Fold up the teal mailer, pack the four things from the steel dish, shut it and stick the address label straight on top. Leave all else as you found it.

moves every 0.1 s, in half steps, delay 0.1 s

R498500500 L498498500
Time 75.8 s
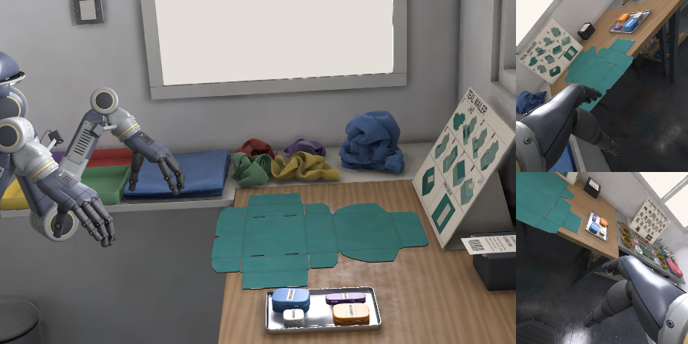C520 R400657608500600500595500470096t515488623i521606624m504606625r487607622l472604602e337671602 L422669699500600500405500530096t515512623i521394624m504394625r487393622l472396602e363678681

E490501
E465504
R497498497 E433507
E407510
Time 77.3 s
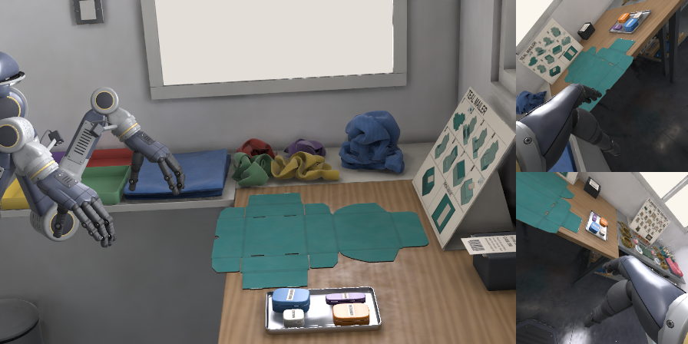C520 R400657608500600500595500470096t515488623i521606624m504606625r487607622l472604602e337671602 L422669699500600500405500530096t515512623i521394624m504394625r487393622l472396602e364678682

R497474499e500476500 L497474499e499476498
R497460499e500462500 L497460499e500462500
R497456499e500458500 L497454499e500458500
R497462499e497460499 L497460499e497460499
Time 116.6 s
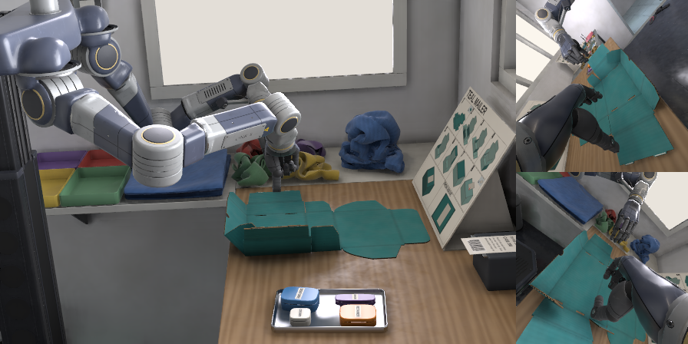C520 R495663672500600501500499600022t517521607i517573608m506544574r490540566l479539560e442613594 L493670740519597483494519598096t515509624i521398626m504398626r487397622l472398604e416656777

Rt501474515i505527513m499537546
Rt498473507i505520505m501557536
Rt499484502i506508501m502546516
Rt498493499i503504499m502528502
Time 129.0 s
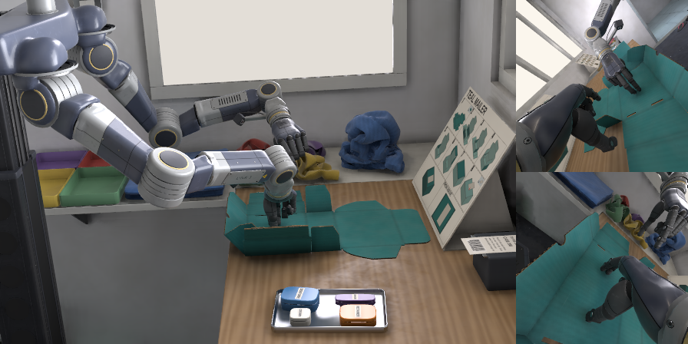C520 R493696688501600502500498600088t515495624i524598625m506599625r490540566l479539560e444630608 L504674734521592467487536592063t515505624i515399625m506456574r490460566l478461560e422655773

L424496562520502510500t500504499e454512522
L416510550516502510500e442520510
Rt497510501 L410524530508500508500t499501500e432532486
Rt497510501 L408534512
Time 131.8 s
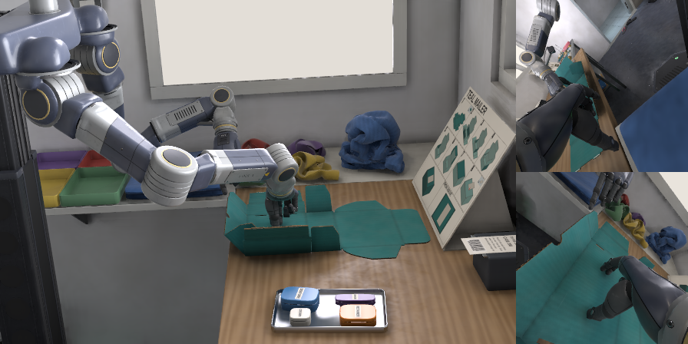C520 R494696689501600501500499600083t515500625i524598625m507598625r490540566l479539560e444629609 L463689747514598488513510599066t515507624i515397625m506456574r490460566l478461560e394667765

Rt502498500 Lt500501500
Lt500501500
Rt502497500
hold
hold
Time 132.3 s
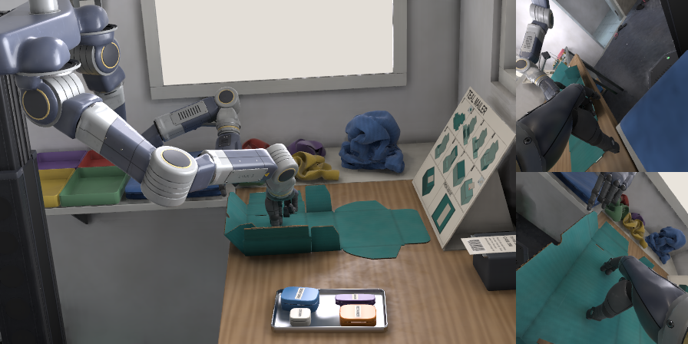C520 R494696689501600501500499600084t515499625i524598625m507598625r490540566l479539560e444629609 L464689747515598487520510597068t515509624i515397625m506456574r490460566l478461560e396666767

Rt501498499m499500500 L498500498
Rt501497499 L494498496
L494498496
hold
Rt500498500m500500501 L498500498
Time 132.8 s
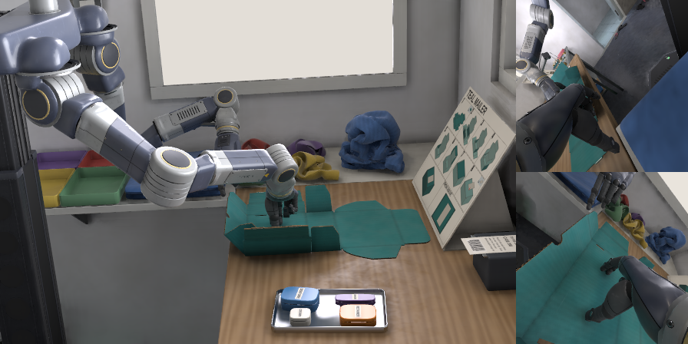C520 R494696688501600501500499600087t516496624i524598625m506598625r490540566l479539560e444629608 L463689747515598487520509598068t515510624i515397625m506456574r490460566l478461560e395666766

hold
hold
Le498494514
Le494490528
Rt499500500 Le494488534
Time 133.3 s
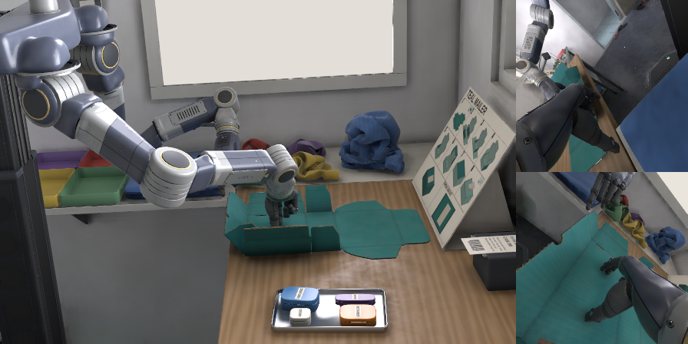C520 R494696688501600502500498600089t516495625i524598625m506598625r490540566l479539560e444629608 L463689747515598487520510598068t515510624i515397625m506456574r490460566l478461560e395666767

Le494488536
Le494484540
Le494482544
Le494478544
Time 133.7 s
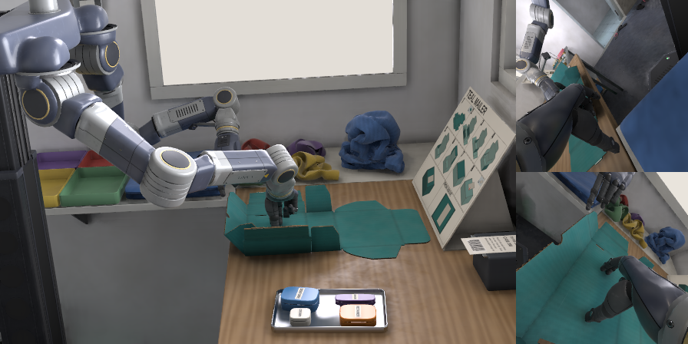C520 R494696688501600502500498600089t516495625i524598625m506598625r490540566l479539560e444629608 L463689747515598488520509598068t515510624i515397625m506456574r490460566l478461560e393663775

Rt499500500 Le496482534
Rm500500501
hold
hold
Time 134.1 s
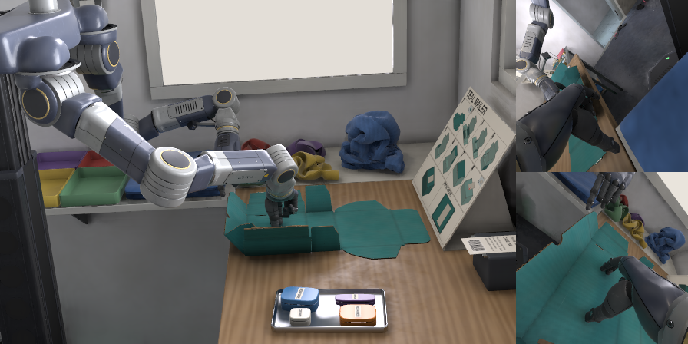C520 R494696688501600502500498600089t516494625i524598625m506598625r490540566l479539560e444629608 L463689747515598488520509598068t515510624i515397625m506456574r490460566l478461560e392660782

Rt498501499m500501501 L508508500502500500500
L518516502506500502500
L524520504508498502500
L524518504506498500500
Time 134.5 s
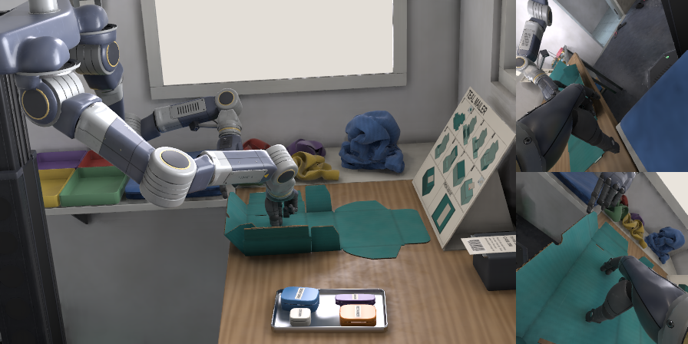C520 R494696688501600502500498600088t514495624i524598625m506599626r490540566l479539560e444629608 L465691747514598489520508598068t515510624i515397625m506456574r490460566l478461560e394659783

Rt501500500 L514510502
Rt501500501 L502502500502500500500
hold
hold
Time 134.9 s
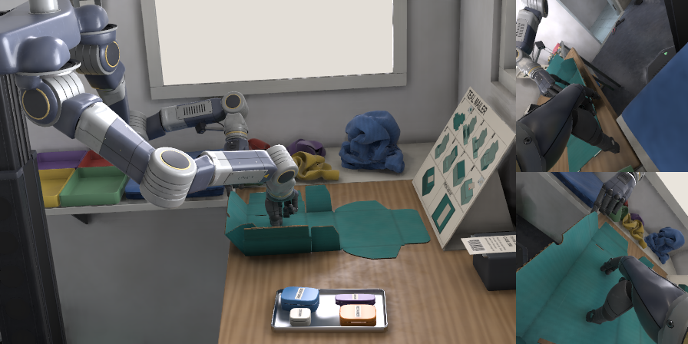C520 R494696688501600502500498600088t514495624i524598625m507598626r490540566l479539560e443630608 L468694748514599493519505598068t515510624i515397625m506456574r490460566l478461560e397658784

Rt501499500m499501500 L502494498496484500500
L506490498492470502500
L508488494488466502500
L512488490486468504500
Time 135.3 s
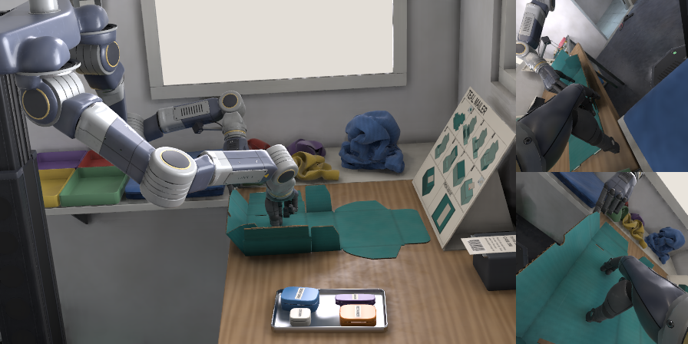C520 R494696688501600502500498600088t514495624i524598625m506598625r490540566l479539560e444629608 L469692747514599491508508599068t515510624i515397625m506456574r490460566l478461560e394660781

Rt502500500 L518486486482472504500
R498506498 L524484478480476504500
L526482464486484502500
L524478448i499498499e520498502
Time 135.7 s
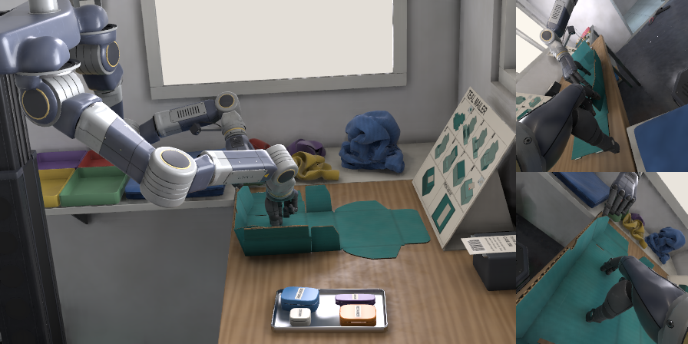C520 R494696688501600502500498600088t514495624i524598625m506598625r490540566l479539560e444629608 L472690745513598483488518597067t515510624i516398625m506456574r490460566l478461560e393662777

L516484438498498500500i499496499e518498500
L504494434e510504490
L494506438i500494498
L486514446i500495498
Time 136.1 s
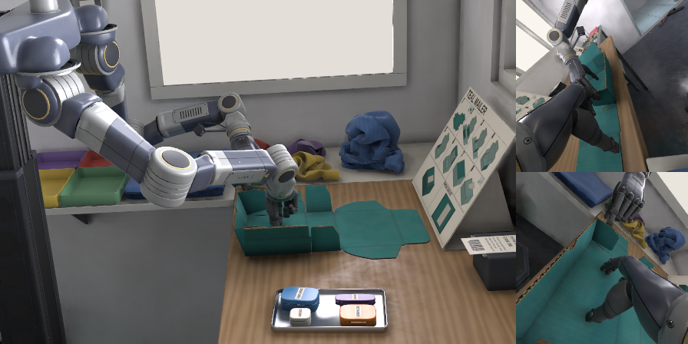C520 R494696689501600502500498600088t515495624i524598625m506598625r490540566l479539560e444629608 L477687731513597479482523596067t515510624i515399625m506456574r490460566l478461560e396662776

Rm500502500 L480518460
L478516474
Rm500502501 L486510488i501500500
L498500500i501502500
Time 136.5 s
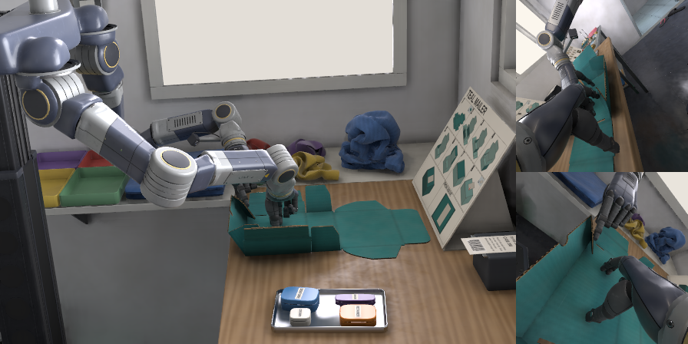C520 R494696688501600501500499600088t515495624i524598625m506599625r490540566l479539560e444629609 L473690722513597479482523596069t515510624i514395623m506456574r490460566l478461560e392665770

L514486524i501503501
L524474548i501505501
L518478568i501506502
L508488576i500501501
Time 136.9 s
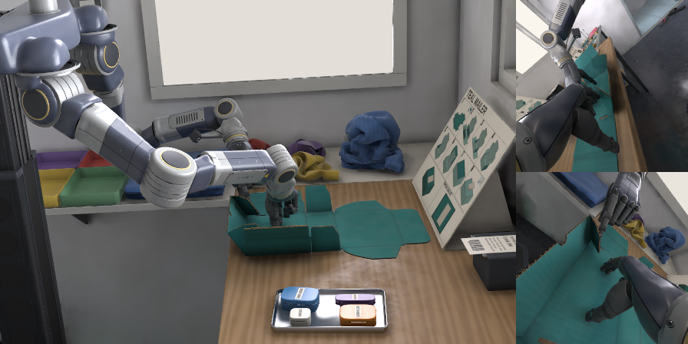C520 R494696688501600502500498600088t515495624i524598625m507599625r490540566l479539560e444629608 L476687727514597479482523596067t515510624i515398624m506456574r490460566l478461560e395664773

L502494550i500497500
L500498516i499497499
Rm499502500
Li500499500
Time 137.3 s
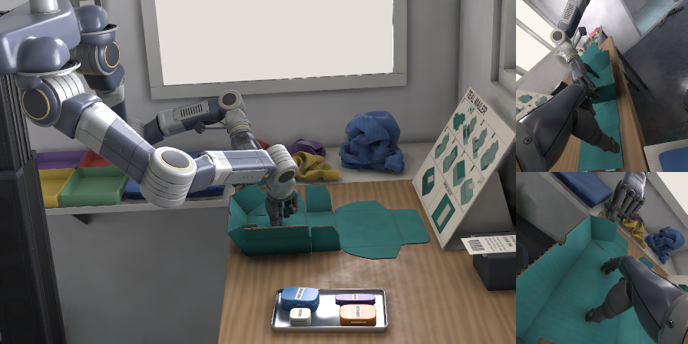C520 R494696688501600502500498600088t515495624i524598625m507599625r490540566l479539560e444630608 L477686738513597479482523596068t515510624i515398625m506456574r490460566l478461560e396662777

Li500499500
hold
hold
R498508498 L508504510502504502500t500490500i500506500
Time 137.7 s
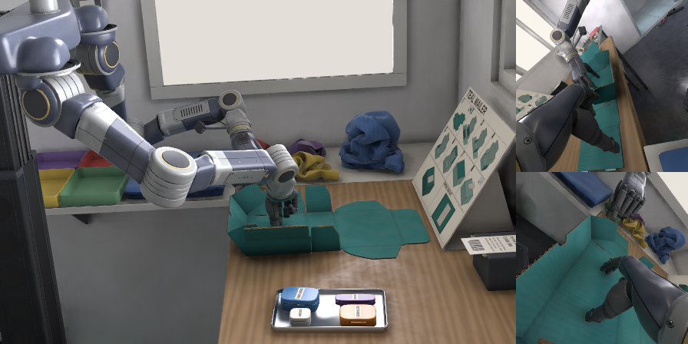C520 R494696688501600502500498600088t515495624i524598625m506599625r490540566l479539560e444629608 L477686738513597479482523596068t515510624i515397625m506456574r490460566l478461560e396662777

R498512498 L516506522502508504500t500486499i500510500
R498514498m499501501 L520506526502508506500t500487497i500510499e534474534
R498518498 L520508526502508506500t500490492i500511490
R498520498t500501500 L520506526502508506500t500488484i500512483
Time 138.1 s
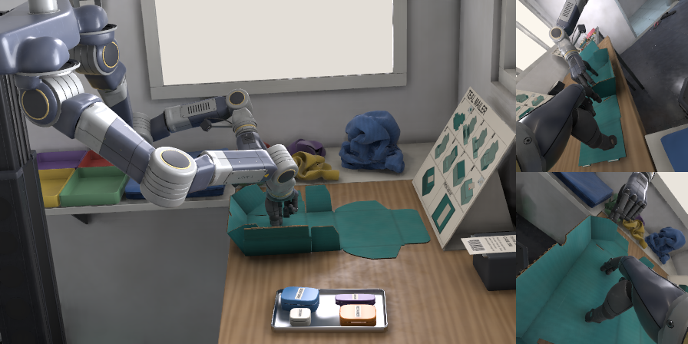C520 R494696689501600502500498600089t515494624i524598625m506598625r490540566l479539560e444629609 L480687741510598480486521597049t515496623i515409625m506456574r490460566l478461560e401658782

R498522496t500502501m499503501 L522506526504508506500i501510484
L526508528504508506500t500490490i501509491
L530510528504508506500t500494499i501505500m500500499r500500499l500500499
Rt500503501m499504502 L542516530508512504500t500499499i500503500m500500501r500500501l501500500
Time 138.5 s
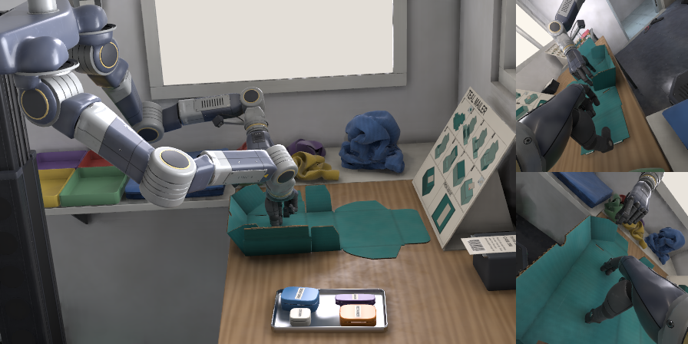C520 R494696689501600502500498600089t515493624i524598625m506597625r490540566l479539560e444630609 L484689748504598482491519598029t516484607i516424608m506456574r490460566l478461560e409653787

Rm499505502 L550522530510516502500t501497499i501504499m500501500r500500499
Rt500504501 L534534520508510500500t501488496i502512495m500500497r500500498l500500498
Rt499504500 L512546508504504500500t500499499i500502499m500500499r499500500l500501500
Rm498506501 L500540500t500502500i499496501m500500501r500500501l500500501
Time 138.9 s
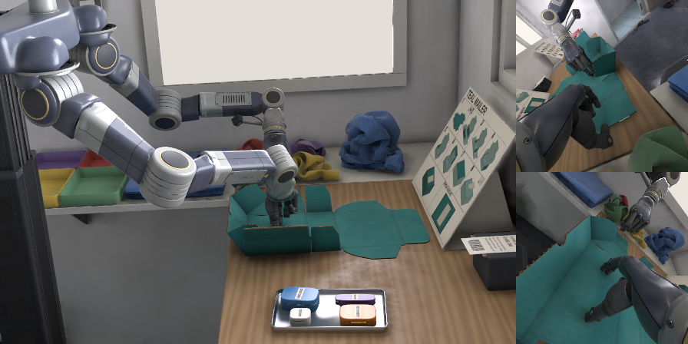C520 R494696689501600502500498600089t516494625i524598625m507597625r490540566l479539560e444630609 L493693753500599487500513599022t516479606i517429607m506457574r490460566l479461559e422645788

L500526494m500500502
Rm498506501 L502514494t500502501
hold
Rt499505501 L500500500
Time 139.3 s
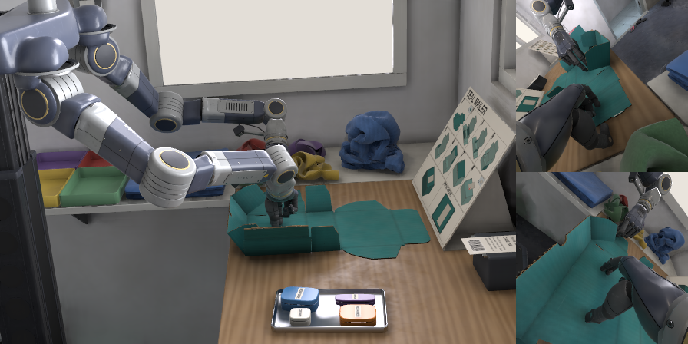C520 R494696689501600502500498600089t515494624i524598625m506598625r490540566l479539560e444630609 L493700753500599488500512599022t516479606i517428607m506457574r490460566l479461560e422646786

Rm498506501
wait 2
Rt499505501m498507501
L502502500
hold
Rt499506501
Lt500501500
hold
L502502498
L502502492
L500502488
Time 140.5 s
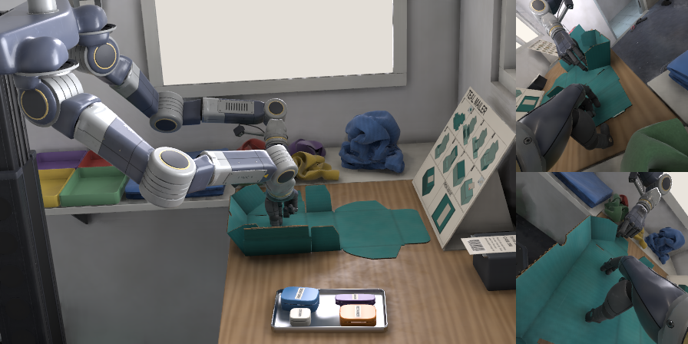C520 R494696688501600502500498600088t515495624i524598625m506598625r490540566l479539560e444630609 L493700753500599488500512599022t517479606i517427607m506457574r490460566l479461560e422646786

L500502486t500500501
L500502488
hold
hold
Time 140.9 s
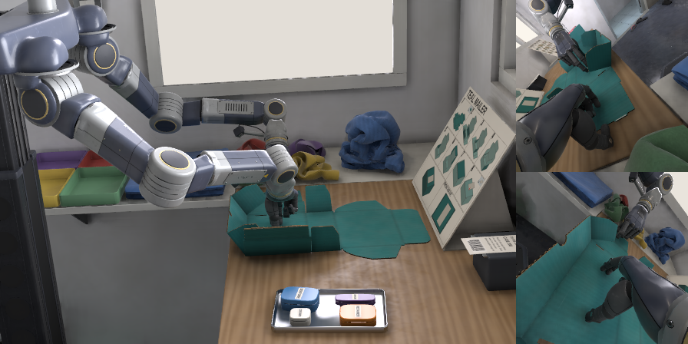C520 R494696688501600502500498600088t515495624i524598625m506598625r490540566l479539560e444630609 L493700751500599488500512599024t517481607i517427607m506457574r490460566l479461560e422647785

Rm499507501 L500504492t500498499e498498504
Rt499506501 L500504490
Lt500497499
Rm498508501 Lt500496499
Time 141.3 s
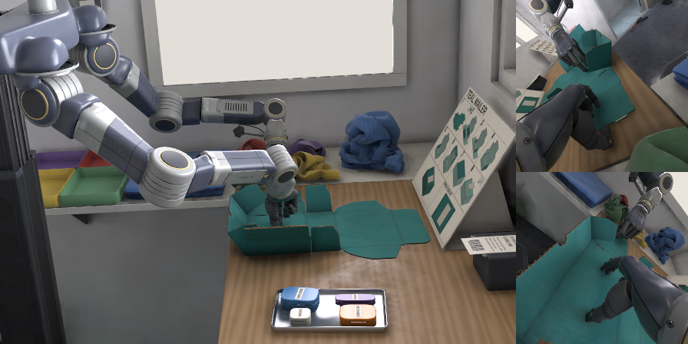C520 R494696688501600502500498600089t515495624i524598625m506598625r490540566l479539560e444630609 L494700751500599488500512599024t517481607i517427607m506457574r490460566l479461560e422647786

Rt498507501
Lt500495499
L498502490498500500500
L498492492492500500500t500494498
Rm498508500 L500480492486500500500t500493498
L500468488482500500500
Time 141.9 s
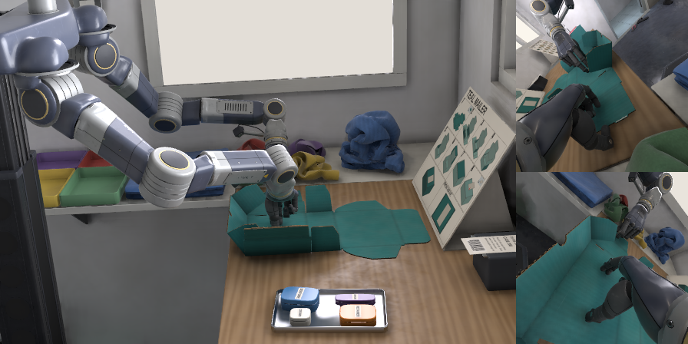C520 R494696688501600502500498600088t515495624i524598625m506598625r490540566l479539560e444630609 L493699751501599486500514599025t516482607i517427607m506457574r490460566l479461560e422647786

L500464484480502500500t500492497
L500464478478502500500
L500466472478502500500t500491497
L500470470478500500500
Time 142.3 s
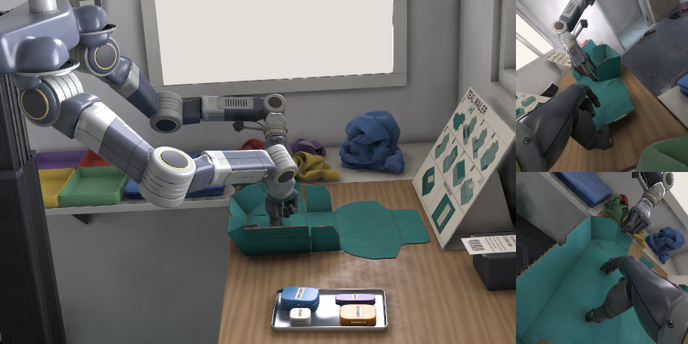C520 R494696689501600502500498600089t515495624i524598625m506598625r490540566l479539560e444630609 L493693749501597475500525597024t517481606i517427607m506457574r490460566l479461560e422647786

Rt498508501 L498476466480500500500
L498482462484502502500
L500486460490502502500
L504486466t500498501
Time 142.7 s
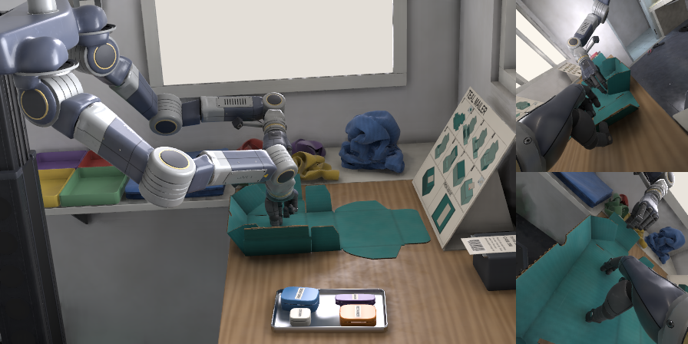C520 R494696688501600502500498600088t515495624i524598625m506599625r490540566l479539560e444630609 L493686742500592460500540592018t516475604i517427607m506457574r490460566l479461560e422648784

Rm498507501 L502488474t500500501
L500492498t500501501
L500498522504500500500t500501501e498490514
Rt499506501 L502510550510500500500t501501501e500484520
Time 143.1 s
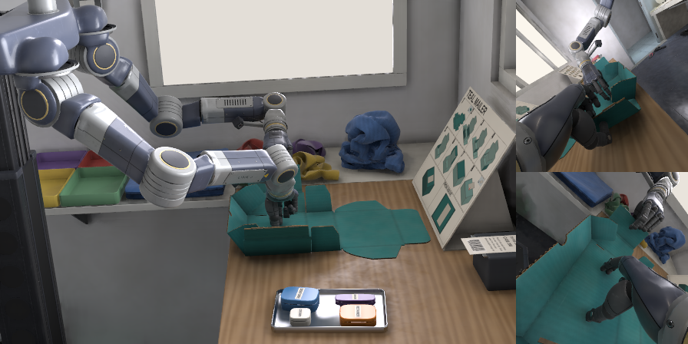C520 R494696688501600501500499600088t515496624i524598625m506600625r490540566l479539560e444630609 L493683738500591458500542591018t516475606i517427607m506457574r490460566l479461560e422649783

L502528568512500500500t500501501e504482518
Rm499506501 L500550562508500500500t500502500
L500564544506500500500
L500544522
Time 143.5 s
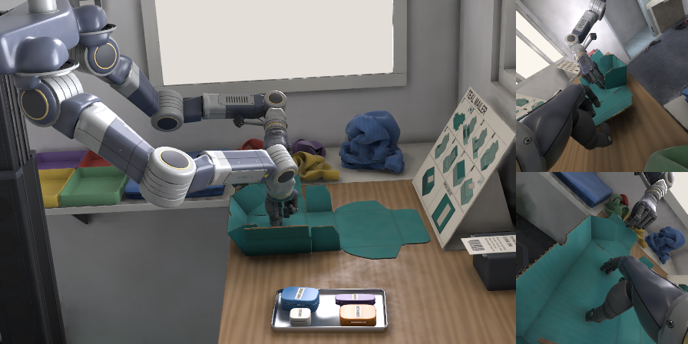C520 R494696688501600502500498600088t515495624i524598625m506599625r490540566l479539560e444630609 L493689750500593464500536593020t516477607i517427607m506457574r490460566l479461560e423646786

Lt500501500
Rt498506501m498506501
hold
L502502496498500500500
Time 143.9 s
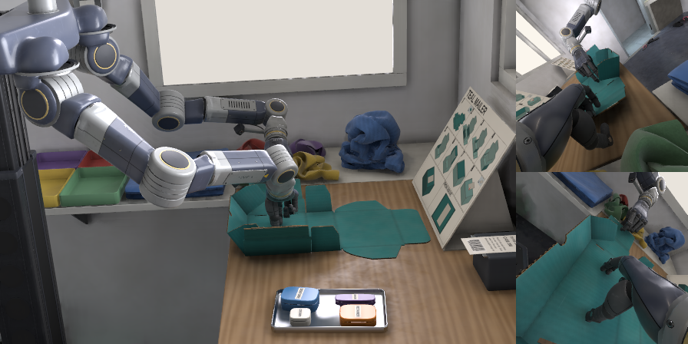C520 R494696688501600502500498600088t515495624i524598625m506599625r490540566l479539560e444630609 L493694753500594466500534594022t517478606i517427607m506457574r490460566l479461560e423646786

L506500478494500500500
L510496458490500500500
L508488452488500500500
L502482458486500500500
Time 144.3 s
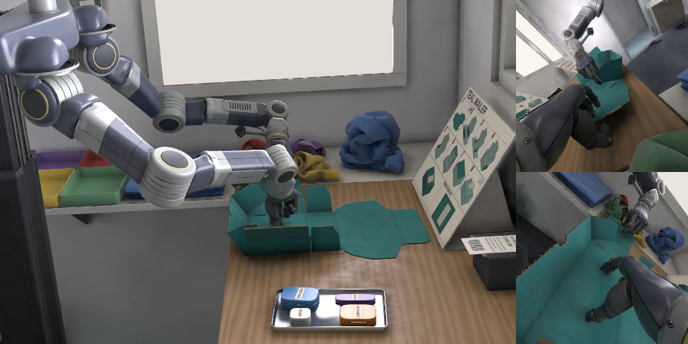C520 R494696688501600502500498600088t515495624i524598625m506599625r490540566l479539560e444630609 L495694748500592462500538592022t517479606i517427607m506457574r490460566l479461560e424646784

L502470464484500500500
L504458466484500500500
L502456462482500500500e500502496
L500458458482500500500
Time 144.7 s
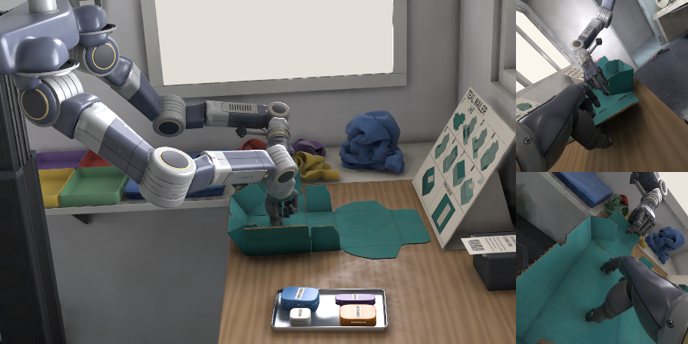C520 R494696688501600502500498600088t515495624i524598625m506599625r490540566l479539560e444630609 L495689740500588453500547588022t517479607i517427607m506457574r490460566l479461560e424648781

L500458452482500500500
L500458442480500500500
L502464432480500502500
L502474426482500502500
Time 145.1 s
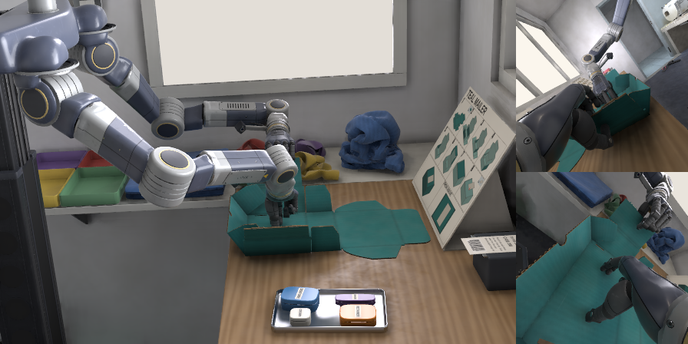C520 R494696688501600502500498600088t515495624i524598625m506599625r490540566l479539560e444630609 L495677729501580440500560580023t517480607i517427607m506457574r490459566l479461560e424650779

Rm499506501 L502484422484500500500r500501501
L502490422486500500500t500498499e504512476
L500496426
Rt498507501 L500500432t499494497r500502499
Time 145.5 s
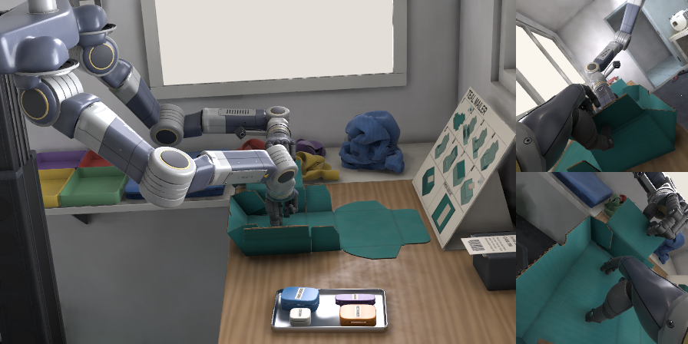C520 R494696688501600502500498600088t515495624i524598625m506599625r490540566l479539560e444630609 L495673712500574432501568574027t517483609i517427607m506457574r490459567l479461560e424653774

R496524498 L498494462498500500500t499491495
L496490496502500500500t498488494r500503499
Rm498511500 L498484534512500500500t499486493
Rt501508501 L498480566522500500500t499486492r500503498
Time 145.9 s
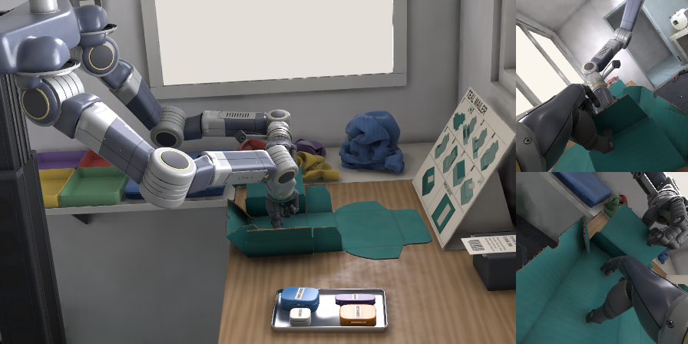C520 R495696688501600502500498600087t513494624i524598625m506595625r490540566l479539560e443630608 L495673706500575434501566575029t517486609i517427607m506457574r490458568l479461560e424653772

Rm499512500 L498486582528498502500t499488493
L500498584528498502500e500474542
Rt503506501 L501506586528498500500t500496497e498474542
Rm499511500 L501508584528500498500t501499499e496478536
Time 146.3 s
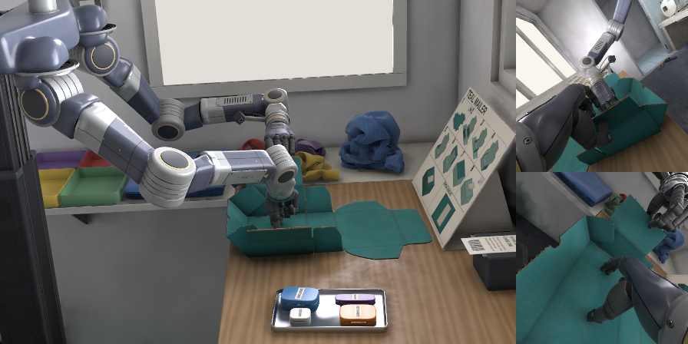C520 R495696688502600502500498600087t513496624i524598625m506597625r490540566l479539560e444629609 L495671720500585447501553585018t516474603i517427607m506457574r490461566l479461560e424649780

Rt503506502 L502492562528498490500t500503503r500499500e496482532
Rt504506502m500512501 L504472540530498482500t500506504
Rt504507502 L504462528532498480500t500506504
L504464524528498482500r500499500
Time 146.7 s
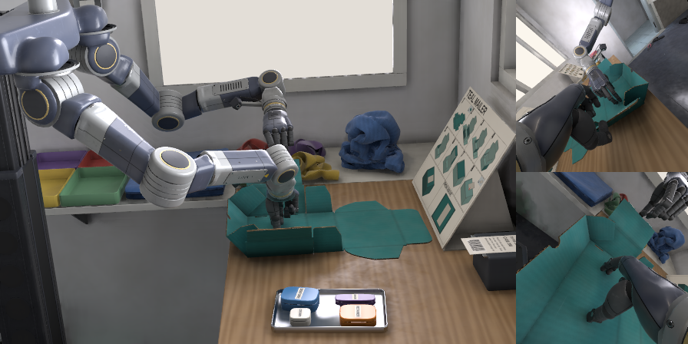C520 R495696688502600501500499600088t513495624i524598625m506599625r490540566l479539560e444630609 L495670736506594466502534594017t517474603i517427607m506457574r490461566l479461560e423645787

Rt504507501 L502478516516498488500
Rm500508500
Rt503504501m500506500
Rt502506501i500497501m500499500l500500499
